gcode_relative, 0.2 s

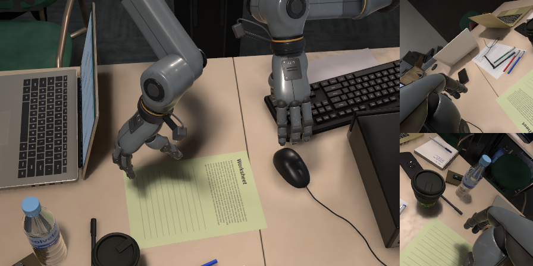R 655 -136 181, -4 31 -95, 15 -94 -32, 86, tips 17 -3 124, 28 98 125, 6 102 125, -17 98 121. L 587 123 237, -1 4 -100, -99 -13 0, 96, tips 17 13 122, 29 -106 123, 6 -107 125, -18 -107 121. Camera 1333 -57 1202, -59 1 -81, 2 100 0

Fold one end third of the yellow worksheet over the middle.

T1 G91 G1 X1.2 Y-11.4 Z-17.6 A0.0 B0.0 C0.0 S82.0
T1 M100 (thumb) 0.1 1.1 -0.8
T1 M100 (index) -0.2 -1.9 0.1
T1 M100 (middle) 0.0 -1.9 0.0
T1 M100 (ring) 0.2 -2.1 0.0
T2 G91 G1 X6.9 Y-27.8 Z-39.5 A0.7 B0.3 C2.5 S96.0
